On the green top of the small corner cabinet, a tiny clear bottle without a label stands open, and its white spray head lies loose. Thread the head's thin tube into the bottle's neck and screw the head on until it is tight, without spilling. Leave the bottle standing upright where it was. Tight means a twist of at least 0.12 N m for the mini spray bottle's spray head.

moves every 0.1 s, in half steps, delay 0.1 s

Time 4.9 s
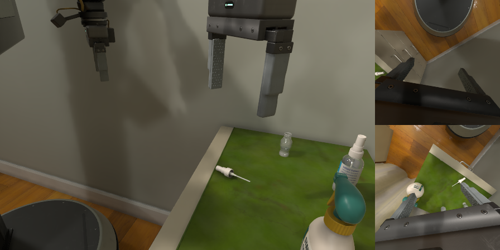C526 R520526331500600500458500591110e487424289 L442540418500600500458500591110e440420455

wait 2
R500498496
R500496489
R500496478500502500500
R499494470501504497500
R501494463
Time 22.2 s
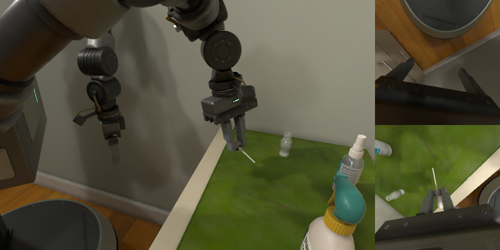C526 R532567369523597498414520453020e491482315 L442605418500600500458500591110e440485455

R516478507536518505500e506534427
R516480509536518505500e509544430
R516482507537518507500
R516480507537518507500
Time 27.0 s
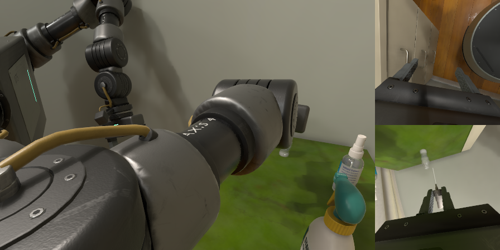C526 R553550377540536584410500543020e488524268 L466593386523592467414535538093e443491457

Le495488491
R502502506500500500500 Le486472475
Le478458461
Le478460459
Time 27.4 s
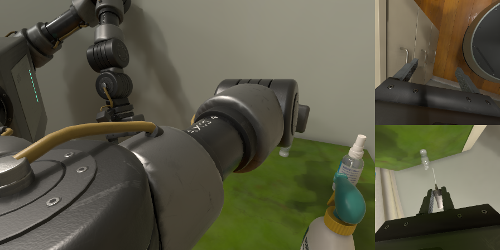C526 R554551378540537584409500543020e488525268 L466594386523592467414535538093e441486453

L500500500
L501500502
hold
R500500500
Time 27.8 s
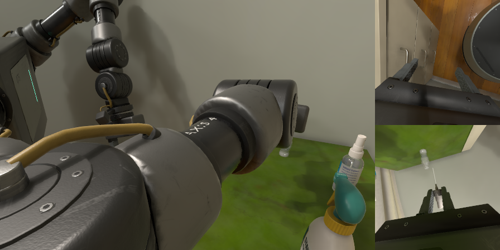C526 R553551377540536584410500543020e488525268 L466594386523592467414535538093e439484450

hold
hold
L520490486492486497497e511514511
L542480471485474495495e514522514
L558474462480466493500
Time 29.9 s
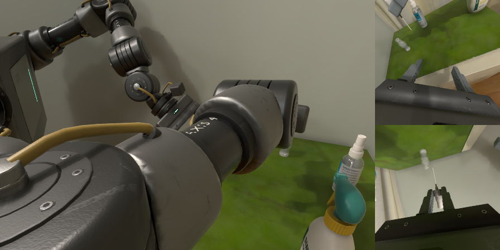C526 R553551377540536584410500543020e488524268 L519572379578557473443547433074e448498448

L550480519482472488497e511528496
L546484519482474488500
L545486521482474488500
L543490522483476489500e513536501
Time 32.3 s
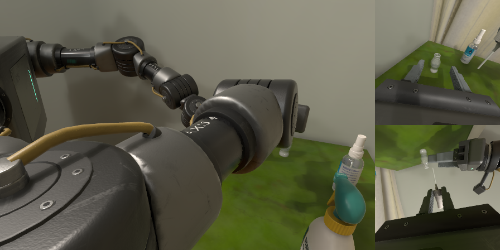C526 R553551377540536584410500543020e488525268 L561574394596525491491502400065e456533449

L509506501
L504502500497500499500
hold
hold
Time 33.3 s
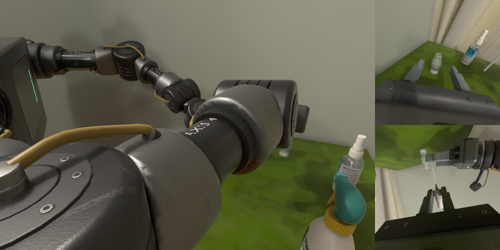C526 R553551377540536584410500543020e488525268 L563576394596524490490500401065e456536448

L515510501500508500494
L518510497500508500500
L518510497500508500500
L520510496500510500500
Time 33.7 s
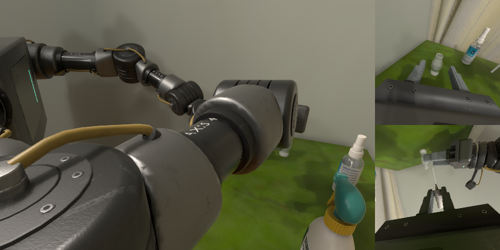C526 R553551377540536584410500543020e488525268 L567578394596524485485500401058e456538446

L519510499500510500496
L518508497500510500500
L516508496500510500500
L512506498500508500500
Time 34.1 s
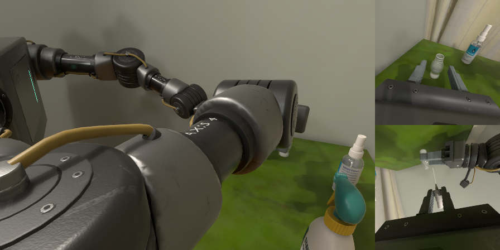C526 R553551377540536584410500543020e488525268 L570580393595525479478500402054e456542444

L508504499500508500500
L506502500
L504502500
hold
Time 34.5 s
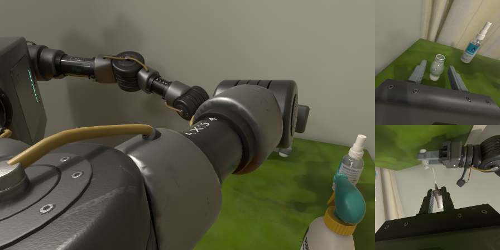C526 R553551377540536584410500543020e488525268 L572580393594525475474500403054e455543442

hold
hold
L500498500499502498495
hold
L500500500500500500495
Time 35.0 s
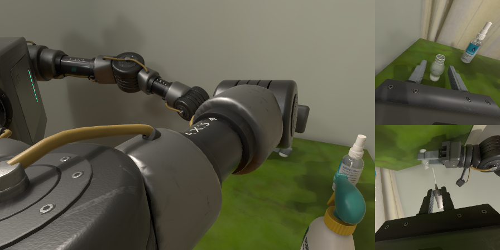C526 R553551377540536584410500543020e488525268 L572580393594524474473500404049e455544443

L500500500500500500495
L500500500500500500495
L500500500500500500495
L500500500500500500495
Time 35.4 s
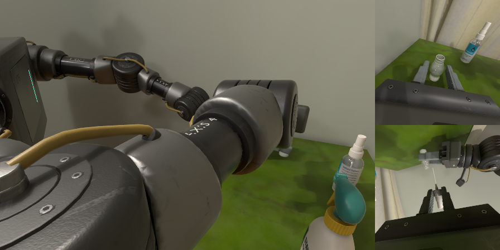C526 R553551377540536584410500543020e488525268 L572581393594524474473500404039e455544442

L500498500500500500495
L500498500500500500495
L500498500500500500495
L500500500500500500495
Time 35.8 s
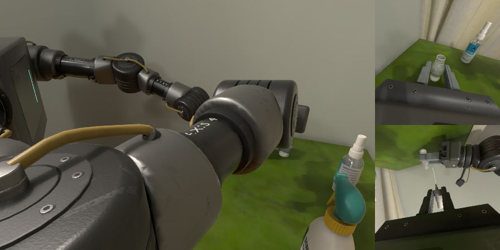C526 R553551377540536584410500543020e488525268 L572581393594524474473500404031e455544442

hold
hold
L498500501500500500495
hold
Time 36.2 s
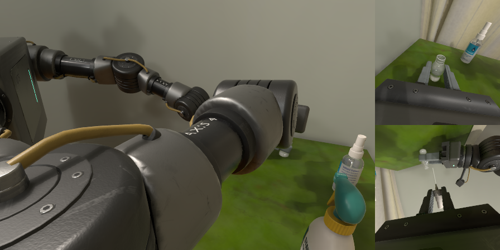C526 R553551377540536584410500543020e488525268 L572581393594524474473500404030e455544442

hold
L500500500
hold
hold
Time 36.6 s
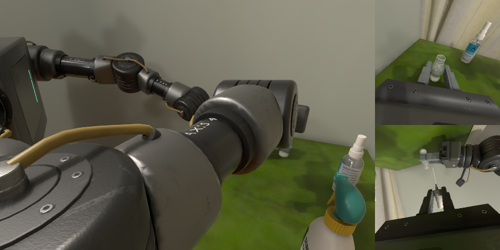C526 R553551377540536584410500543020e488525268 L572581393594524474473500404030e455544442

L500498500
L497496499
L495494498
L493492498
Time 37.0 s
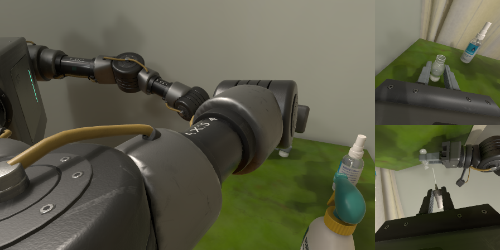C526 R553551377540536584410500543020e488525268 L572580393593524474473500404030e456543443

L492492497
L490492495
L486494491
L485494489
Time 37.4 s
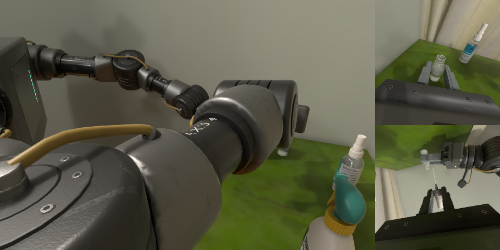C526 R553551377540536584410500543020e488525268 L570579392594524474473500404030e456541445

L483496483
L482498481500502500500
L481498478
L479498478500502500500
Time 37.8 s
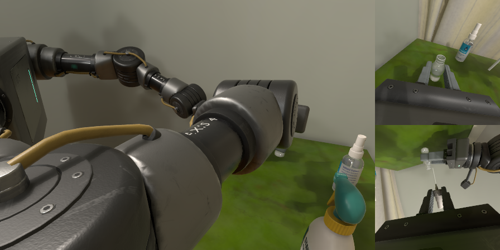C526 R553551377540536584410500543020e488525268 L567578389593524474473500404030e456539446

L477500475500502500500
L475500475500502500500
L475500473500502500500
L475498475500502500500
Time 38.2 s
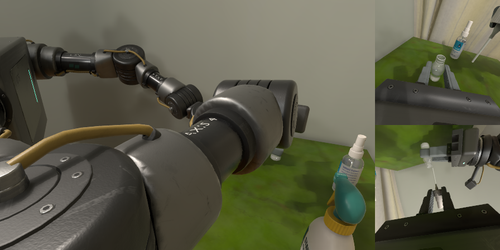C526 R553551377540536584410500543020e488525268 L562578384593524473472500404030e456538446

L476502477500502500500e499510509
L479504480500502500500e500516511
L482506481e500518504
L485502482e499508503
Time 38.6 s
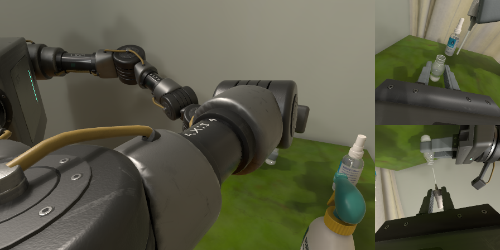C526 R553551377540536584410500543020e488525268 L558579380593524471471500404030e456540448

L487502484
L491504488
L495506491
L496504495
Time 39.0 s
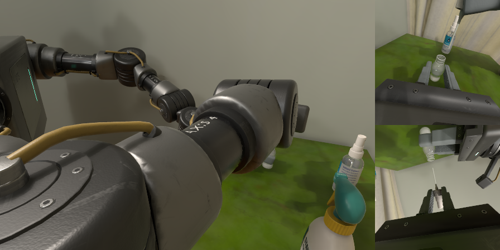C526 R553551377540536584410500543020e488524268 L556580377593524471470500404030e456541447

L499504496
L499502498
L497502499
hold
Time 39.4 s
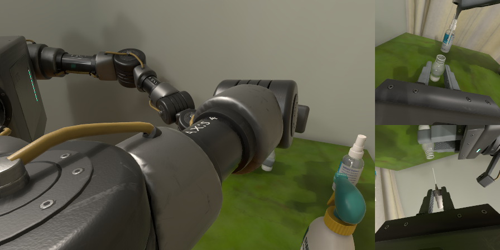C526 R553551377540536584410500543020e488524268 L556580376593524471470500404030e456541447

hold
hold
R500502500
R498504501
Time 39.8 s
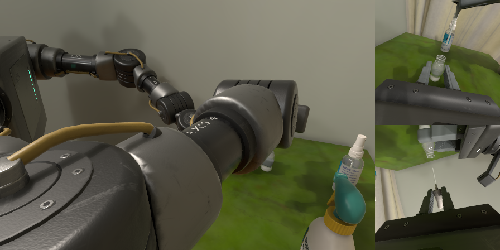C526 R553551377540536584410500543020e488524268 L555580376593524471470500404030e456541447

R498508501
R498510501
R498512501
R496514501
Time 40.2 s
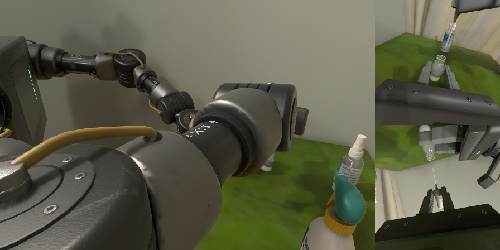C526 R553553377540536584410500543020e488525268 L555580376593524471470500404030e456541447

R496518501
R498520501
R500522500
R500522500
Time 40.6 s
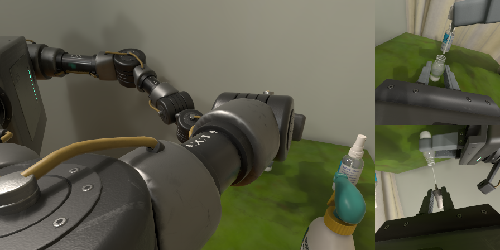C526 R553556377540537584410500543020e488527268 L555580376593524471470500404030e456541447

R500524500
R498524501
R499524503
R499522503
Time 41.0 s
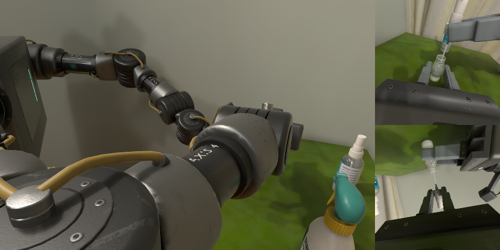C526 R553561377540536584410500543020e488529268 L555580376593524471470500404030e456541447

R501524502
R502522499
R500520500
R500518500e500498500
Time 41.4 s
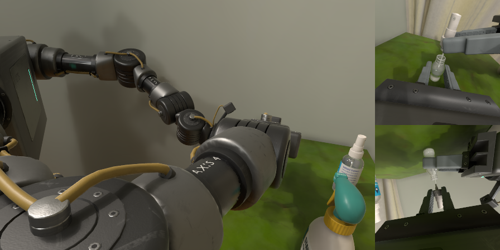C526 R553565378540536584409500543020e489531268 L555580376593524471470500404030e456541447

R498514501e500498500
R501510502
R500508500
R500508500
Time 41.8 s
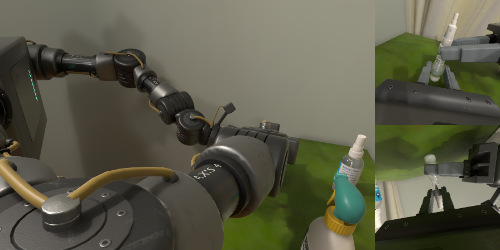C526 R553568378540536584410500543020e489531269 L555580376593524471470500404030e456541447

hold
hold
hold
hold
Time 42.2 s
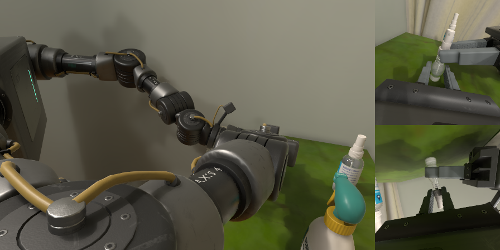C526 R553569378540536584410500543020e489531269 L555580376593524471470500404030e456541447

R499502503497500499500
R499504503
R501506502
hold
